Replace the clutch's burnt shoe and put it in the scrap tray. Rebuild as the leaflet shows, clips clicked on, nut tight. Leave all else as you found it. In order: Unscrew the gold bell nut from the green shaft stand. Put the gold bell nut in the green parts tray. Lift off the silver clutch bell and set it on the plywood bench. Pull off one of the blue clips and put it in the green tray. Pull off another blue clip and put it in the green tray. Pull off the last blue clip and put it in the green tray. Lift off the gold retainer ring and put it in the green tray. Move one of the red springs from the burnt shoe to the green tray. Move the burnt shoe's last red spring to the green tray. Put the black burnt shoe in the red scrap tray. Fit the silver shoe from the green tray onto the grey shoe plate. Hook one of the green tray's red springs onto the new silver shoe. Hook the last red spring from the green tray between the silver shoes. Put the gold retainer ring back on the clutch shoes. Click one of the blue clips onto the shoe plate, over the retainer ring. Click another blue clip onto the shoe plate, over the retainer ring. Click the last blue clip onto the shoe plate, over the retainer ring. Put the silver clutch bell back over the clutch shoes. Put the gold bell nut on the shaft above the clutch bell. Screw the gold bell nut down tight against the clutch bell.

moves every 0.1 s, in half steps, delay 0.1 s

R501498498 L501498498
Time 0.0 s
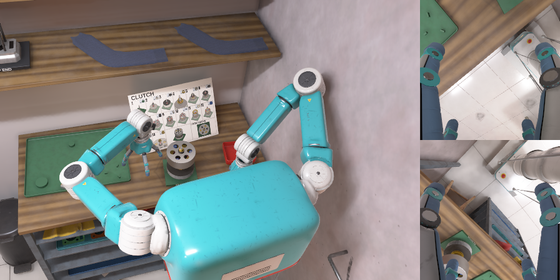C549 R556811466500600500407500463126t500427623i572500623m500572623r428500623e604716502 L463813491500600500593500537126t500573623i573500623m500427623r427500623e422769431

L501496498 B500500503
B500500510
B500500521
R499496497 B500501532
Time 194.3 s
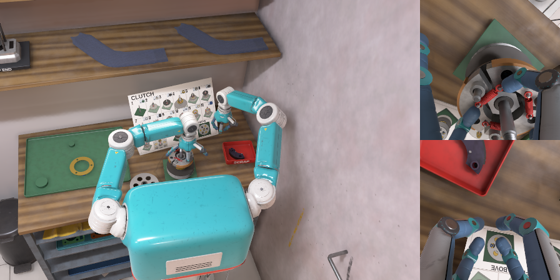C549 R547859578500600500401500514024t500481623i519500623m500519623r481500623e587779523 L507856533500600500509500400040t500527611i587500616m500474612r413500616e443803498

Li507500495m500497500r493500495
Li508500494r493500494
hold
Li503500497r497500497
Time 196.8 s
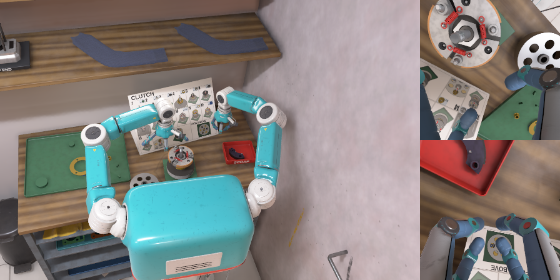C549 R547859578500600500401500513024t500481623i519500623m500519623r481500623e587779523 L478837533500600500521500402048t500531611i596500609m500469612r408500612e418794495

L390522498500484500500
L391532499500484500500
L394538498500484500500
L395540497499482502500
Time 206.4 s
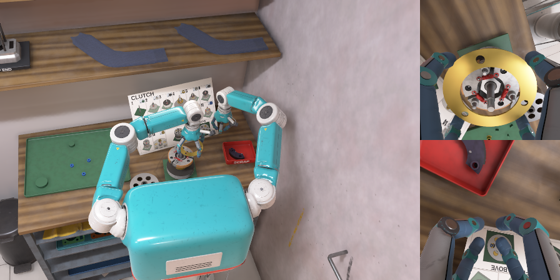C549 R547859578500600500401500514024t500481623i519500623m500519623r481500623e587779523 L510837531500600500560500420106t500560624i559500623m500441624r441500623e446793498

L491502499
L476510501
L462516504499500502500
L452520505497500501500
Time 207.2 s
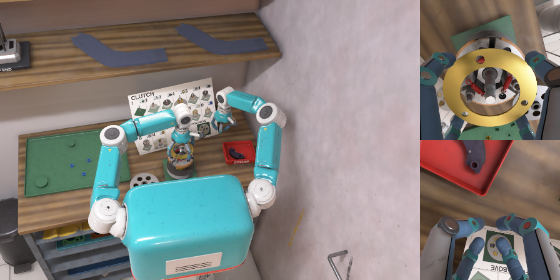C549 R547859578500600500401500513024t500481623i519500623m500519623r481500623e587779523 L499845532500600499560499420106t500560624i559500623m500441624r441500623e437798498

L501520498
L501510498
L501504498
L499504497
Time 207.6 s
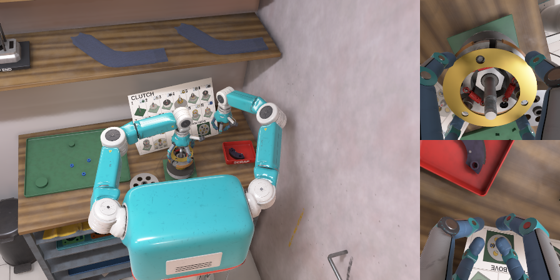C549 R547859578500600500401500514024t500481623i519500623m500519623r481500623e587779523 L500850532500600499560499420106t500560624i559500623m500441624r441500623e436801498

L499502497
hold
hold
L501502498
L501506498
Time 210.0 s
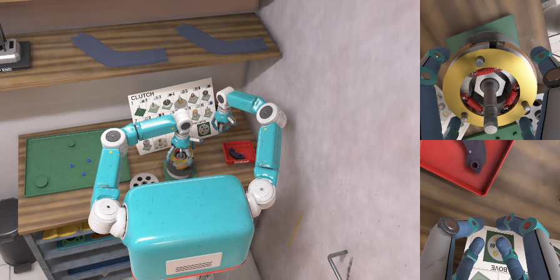C549 R547859578500600500401500514024t500481623i519500623m500519623r481500623e587779523 L500853532500600499560499420120t500567624i567500623m500434624r433500623e436802498

hold
L501494498
L501488498
L501480498
L499472497
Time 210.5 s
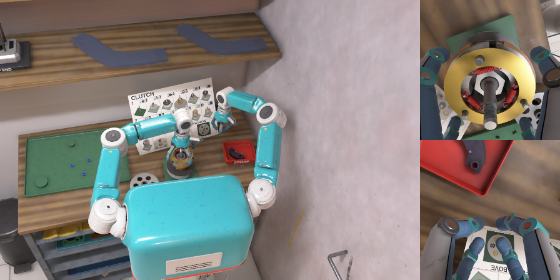C549 R547859578500600500401500513024t500481623i519500623m500519623r481500623e587779523 L500851532500600499560499420120t500567624i567500623m500434624r433500623e436802498

L499468497
L501464498
L500470500
hold
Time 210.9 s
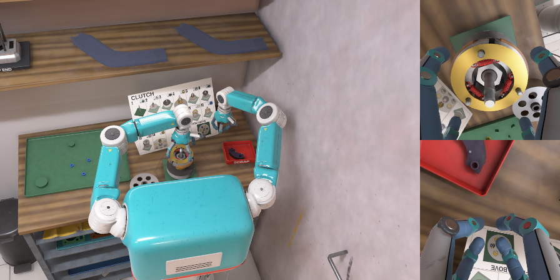C549 R547859578500600500401500514024t500481623i519500623m500519623r481500623e587779523 L500845532500600499560499420120t500567624i567500623m500434624r433500623e437798498

hold
hold
hold
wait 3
L489478498502500501500t500492500i492500500m500507500r508500500
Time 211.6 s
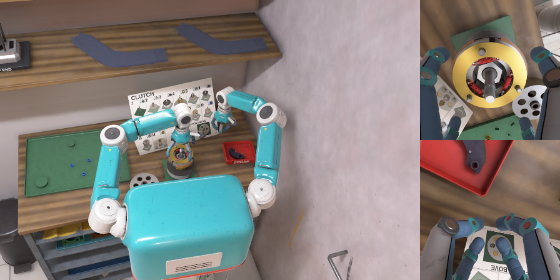C549 R547859578500600500401500513024t500481623i519500623m500519623r481500623e587779523 L500844532500600499560499420120t500567624i567500623m500434624r433500623e437797498

L472458499503498499500t500488500i488500500m500511500r512500500
L438460503i489500500r511500500
L409474505500498500500t500493499i489500499m500510499r511500499
L390488508500496500500t500496500i489500500m500510500r511500500
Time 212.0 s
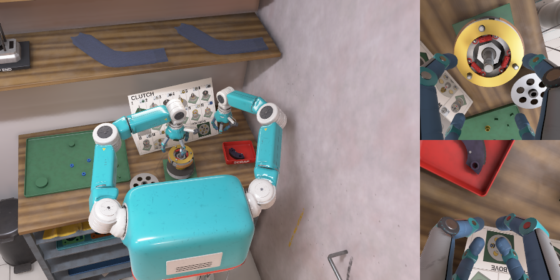C549 R547859578500600500401500513024t500481623i519500623m500519623r481500623e587779523 L490838533500600500561500421099t500556624i556500623m500443624r444500623e430794497

L388498508t500496500i488500500m500511500r512500500
L387508506500498500500t500495500i488500500m500512500r513500500
L389520507499496502500t500493500i488500500m500511500r512500500
L390532508t500492500i488500500m500512500r512500500
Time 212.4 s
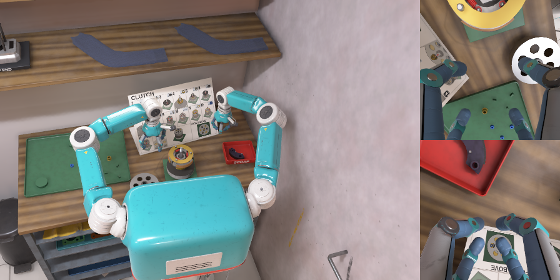C549 R547859578500600500401500514024t500481623i519500623m500519623r481500623e587779523 L466839535500600500563500422081t500550623i543500623m500456623r457500623e411795492

L395538508500496500500t500491500i488500500m500512500r512500500
L396542507500496500500t500491500i488500500m500512500r512500500
L394542505500496500500t500488500i488500500m500513500r512500500
L394542505t500488500i488500500m500513500r512500500
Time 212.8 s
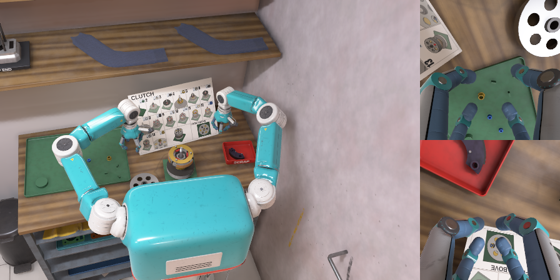C549 R547859578500600500401500513024t500481623i519500623m500519623r481500623e587779523 L442848537500600500565500424057t500540624i529500623m500469624r471500623e396800484

L395542508500496500500t500487500i495500500m500506500r505500500
L396542507t500487500i495500500m500506500r505500500
L394542505502496501500t500497499i496500499m500505498r504500499
L396542507502496501500t500499499i494500498m500507498r506500498
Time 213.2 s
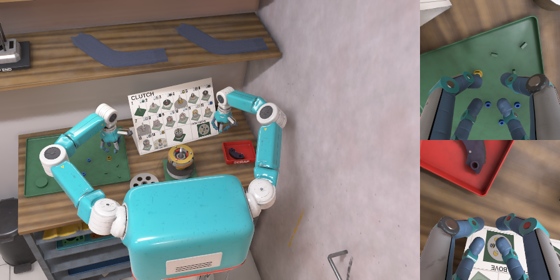C549 R547859578500600500401500513024t500481623i519500623m500519623r481500623e587779523 L419858539501600500567499425032t500524624i521500623m500478624r479500623e386804476

L397542508t500498499i499500499m500502499r501500499
L405544508500498500500t500495499i498500499m500502499r502500499
L416546505500496500500
L442544501
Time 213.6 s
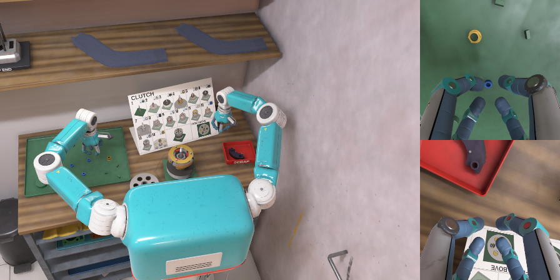C549 R547859578500600500401500514024t500481623i519500623m500519623r481500623e587779523 L397868541501600500568499427026t500522622i518500622m500483622r482500622e381809470

L469538499t500499501i502500501m500498501r498500501
L488522500t500500501i499500500m500501500r501500500
Lt500499500
Li499500500m500500501r501500500
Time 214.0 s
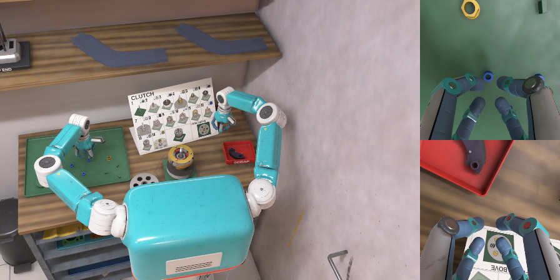C549 R547859578500600500401500514024t500481623i519500623m500519623r481500623e587779523 L391875541501600500569499428024t500520623i518500622m500483622r482500622e381812470

Lt500499500i502500501m500498501r498500501
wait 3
L503494499
hold
hold
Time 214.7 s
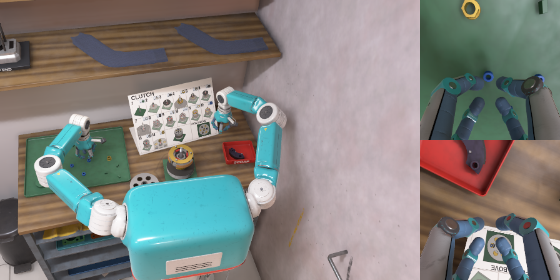C549 R547859578500600500401500514024t500481623i519500623m500519623r481500623e587779523 L391875541500600500569500428025t500519623i519500623m500481623r481500623e381812470

hold
L500520500
L499540502
L500542500
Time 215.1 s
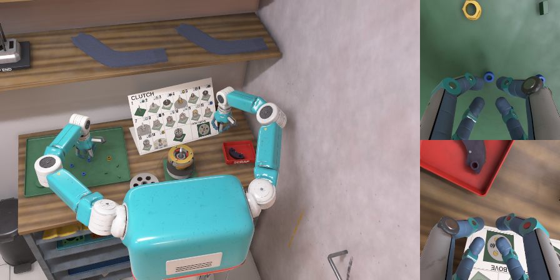C549 R547858578500600500401500514024t500481623i519500623m500519623r481500623e587779523 L391876541500600500569500428025t500519623i519500623m500481623r481500623e381813470

L498532499
L501522498
L501516498
hold
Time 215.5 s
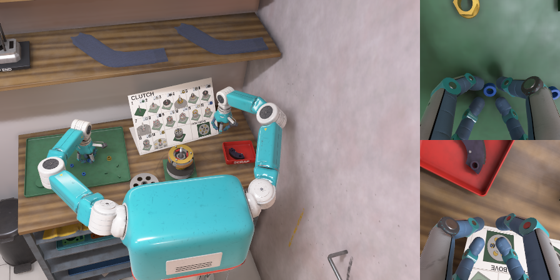C549 R547859578500600500401500513024t500481623i519500623m500519623r481500623e587779523 L391884541501600500569500428025t500519623i519500623m500481623r481500623e382817471

L499502497
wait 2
Lt500496500i496500500m500504500r504500500
hold
Lt500496500i495500500m500504500r504500500
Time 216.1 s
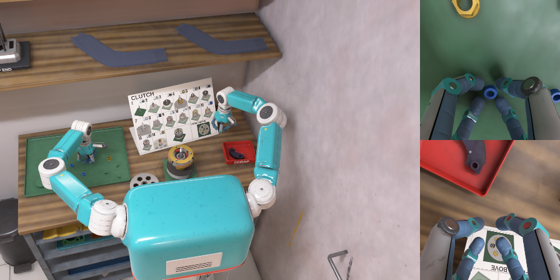C549 R547859578500600500401500514024t500481623i519500623m500519623r481500623e587779523 L391885542500600500569500428022t500518623i518500623m500483623r482500623e383818471

Lt500496500i495500500m500504500r504500500
Lt500496500i496500500m500504500r504500500
Lt500496500i496500500m500504500r504500500
Lt500499499i499500499m500501499r501500499
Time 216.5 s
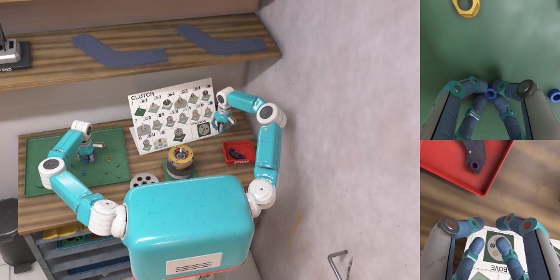C549 R547859578500600500401500514024t500481623i519500623m500519623r481500623e587779523 L391885542500600500569500428014t500514623i513500623m500486623r486500623e383818471

Lt500494496i490500494m500510494r510500494
Lt500488493i481500489m500519489r519500489
Lt500484490i477500485m500523485r523500485
Lt500485491i478500486m500521486r522500486
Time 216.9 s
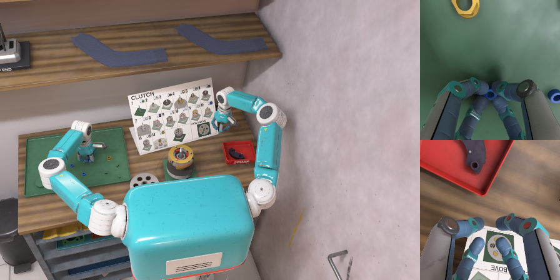C549 R547859578500600500401500513024t500481623i519500623m500519623r481500623e587779523 L391885542500600500569500428010t500512622i512500622m500488622r488500622e383818471

Lm500521487r521500487
L499496497t500486492
L499490497
L498480499
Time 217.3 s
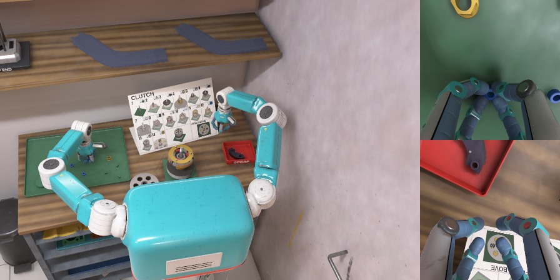C549 R547859578500600500401500513024t500481623i519500623m500519623r481500623e587779523 L391885541500600500569500428010t500512622i511500622m500489622r488500622e383818471

L500470500
L501464498
L501456498
L501462498
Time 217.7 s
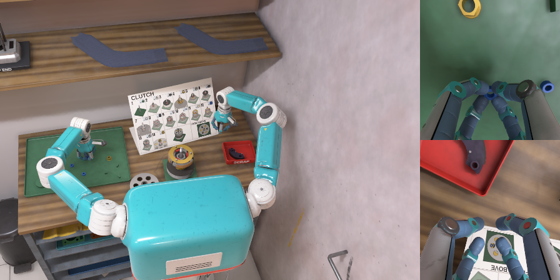C549 R547859578500600500401500514024t500481623i519500623m500519623r481500623e587779523 L391879541500600500569500428010t500512622i511500622m500489622r488500622e382815470

L501480498
hold
hold
L514478497
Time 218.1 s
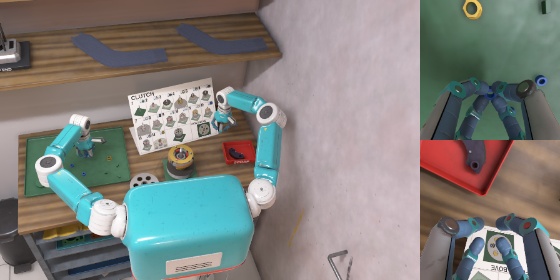C549 R547859578500600500401500514024t500481623i519500623m500519623r481500623e587779523 L391876541500600500569500428010t500512622i511500622m500489622r488500622e381813470

L531458496
L555448495
L578450493499498502500
L594452491500496500500
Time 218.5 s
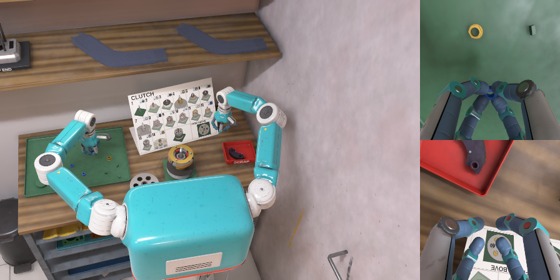C549 R547859578500600500401500514024t500481623i519500623m500519623r481500623e587779523 L400868541500600500569500428010t500512622i511500622m500489622r488500622e381810471

L601454491500496500500
L603454492
L603452492500498500500
L604454491
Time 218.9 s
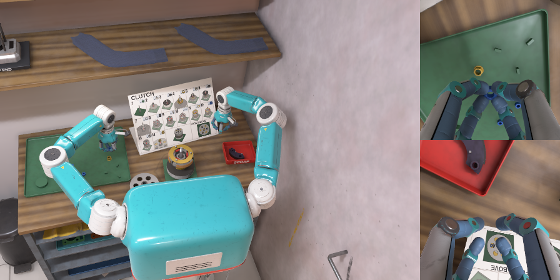C549 R547859578500600500401500514024t500481623i519500623m500519623r481500623e587779523 L422858539500600500571500429010t500512622i511500622m500489622r488500622e385806476

L604454491500496500500
L601454491
L601454491498498499500
L604454491499498497500
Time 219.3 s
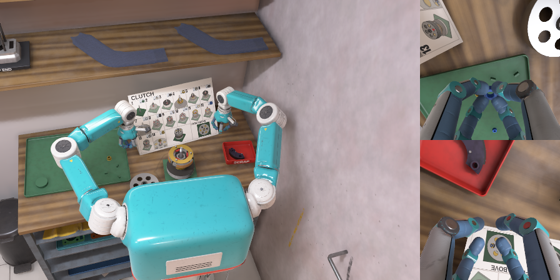C549 R547859578500600500401500514024t500481623i519500623m500519623r481500623e587779523 L444849538499600500572500431010t500512622i511500622m500489622r488500622e394802483

L603454492500496500500
L604460491
L606468490500498500500
L608480491501496498500
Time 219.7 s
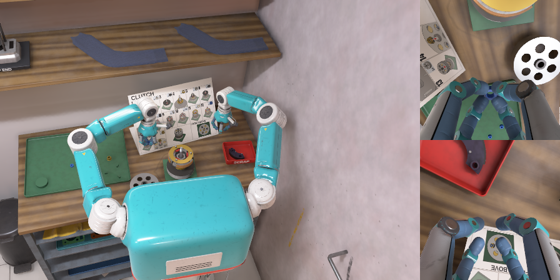C549 R547859578500600500401500514024t500481623i519500623m500519623r481500623e587779523 L467840536500600499574500433010t500512622i511500622m500489622r488500622e408797491

L608490491
L608496491500498500500
L611496491502498501500
L604498491503498499500
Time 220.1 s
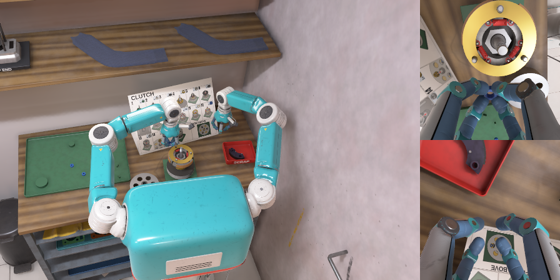C549 R547859578500600500401500514024t500481623i519500623m500519623r481500623e587779523 L490839535500600499575500434010t500512622i511500622m500489622r488500622e427795497

L591498492501498498500
L571498493500498500500
L551498495
L527498496
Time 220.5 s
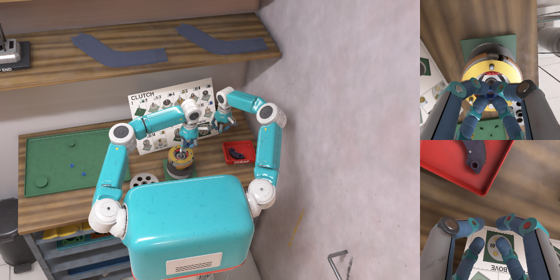C549 R547859578500600500401500514024t500481623i519500623m500519623r481500623e587779523 L509839534500600500576500435010t500512622i511500622m500489622r488500622e445794498

L508496498
L501496498501498498500
hold
hold
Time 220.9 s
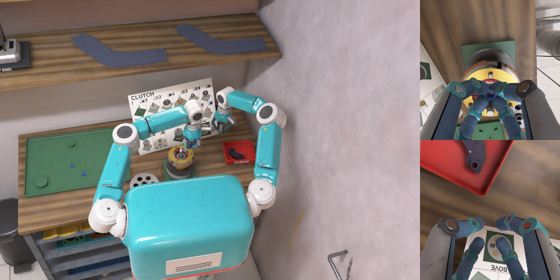C549 R547859578500600500401500514024t500481623i519500623m500519623r481500623e587779523 L511839533500600500577500436010t500512622i511500622m500489622r488500622e449794498

L498514499
L498530499
L501536498
L502534497
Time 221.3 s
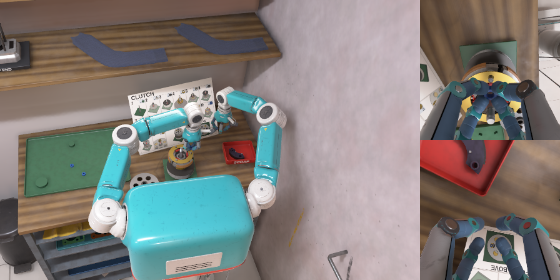C549 R547859578500600500401500514024t500481623i519500623m500519623r481500623e587779523 L511843534500600500577500436010t500512622i511500622m500489622r488500622e448796498

L500524496
L499512497
L500508500
L501508498
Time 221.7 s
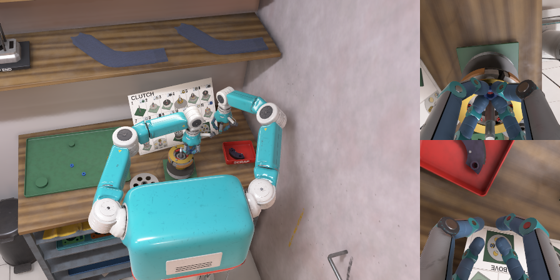C549 R547859578500600500401500513024t500481623i519500623m500519623r481500623e587779523 L511848533500600500577500436010t500512622i511500622m500489622r488500622e448799498

hold
hold
hold
L500500500
L500502500
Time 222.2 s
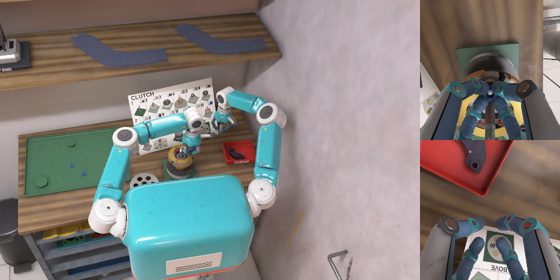C549 R547859578500600500401500514024t500481623i519500623m500519623r481500623e587779523 L511849533500600500577500436010t500512622i511500622m500489622r488500622e448799498

L499504497
L499504497
L499504497
L501506498
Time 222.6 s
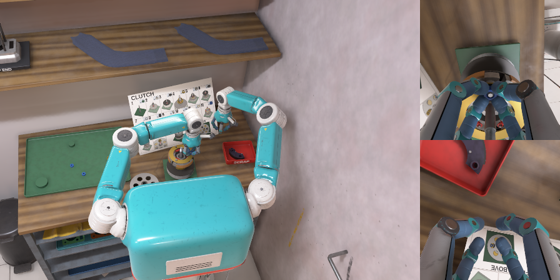C549 R547859578500600500401500514024t500481623i519500623m500519623r481500623e587779523 L511850533500600500577500436010t500512622i511500622m500489622r488500622e447800498

hold
hold
hold
L499500497
L499496497
